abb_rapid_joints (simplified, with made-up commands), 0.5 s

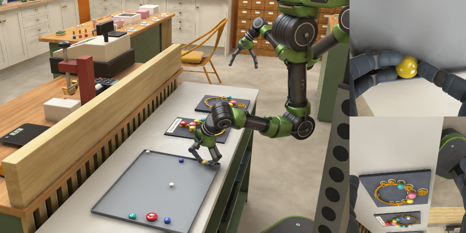R joints 9 42 76 35 -93 153, 700 -231 992, -14 22 -97, -84 -54 0, 126, tips 0 -75 146, 12 74 147, -12 74 147. L joints 71 -17 127 31 -86 130, 230 490 828, -2 0 -100, 96 29 -2, 19, tips 0 19 129, 12 -15 130, -12 -19 130. Torso joints 595. Base. Camera -711 1380 1608, 72 -57 -41, -62 -79 0
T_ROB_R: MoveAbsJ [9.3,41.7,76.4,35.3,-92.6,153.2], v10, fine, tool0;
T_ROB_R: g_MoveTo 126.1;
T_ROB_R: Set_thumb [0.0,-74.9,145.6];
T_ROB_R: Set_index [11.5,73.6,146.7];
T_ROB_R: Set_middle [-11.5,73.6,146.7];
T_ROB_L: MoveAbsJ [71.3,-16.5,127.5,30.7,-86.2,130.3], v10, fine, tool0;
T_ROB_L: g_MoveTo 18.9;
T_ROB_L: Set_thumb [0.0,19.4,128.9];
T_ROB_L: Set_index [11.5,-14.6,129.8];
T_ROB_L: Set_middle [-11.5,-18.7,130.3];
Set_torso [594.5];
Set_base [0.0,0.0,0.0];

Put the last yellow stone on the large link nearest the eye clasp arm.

T_ROB_L: MoveAbsJ [73.1,-17.0,129.5,30.1,-87.0,132.1], v20, fine, tool0;
T_ROB_L: g_MoveTo 3.9;
T_ROB_L: Set_thumb [0.0,16.8,127.9];
T_ROB_L: Set_index [11.5,-13.0,129.2];
T_ROB_L: Set_middle [-11.5,-15.9,129.4];
Set_base [0.1,-0.1,0.0];
